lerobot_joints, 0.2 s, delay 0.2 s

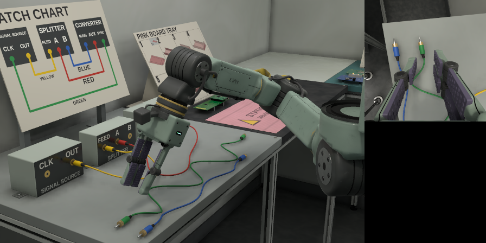R joints 65 92 -62 132 -78 83 0, 619 84 79, 29 36 -89, 92 -37 15, 28. Torso joints 570. Camera 233 886 489, 33 -89 -31, -94 -35 0
{"j1.pos": 64.7, "j2.pos": 92.2, "j3.pos": -62.1, "j4.pos": 131.7, "j5.pos": -78.2, "j6.pos": 82.9, "j7.pos": 0.1, "grip.pos": 23, "t1.pos": 569.8}

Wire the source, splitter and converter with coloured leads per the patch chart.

{"j1.pos": 64.4, "j2.pos": 90.3, "j3.pos": -63.8, "j4.pos": 132.9, "j5.pos": -80.1, "j6.pos": 82.6, "j7.pos": -9.0, "grip.pos": 23, "t1.pos": 569.9}
